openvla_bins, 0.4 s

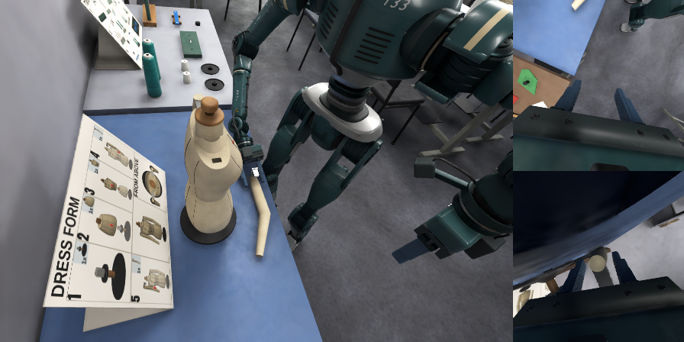R -8 35 839, 27 94 -23, 96 -25 12, 49. L 269 128 418, -16 59 79, 86 -30 41, 62. Base. Camera 704, 16 -60 -78

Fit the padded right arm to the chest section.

127 129 128 128 128 128 113 132 133 126 128 129 128 143 128 128 128
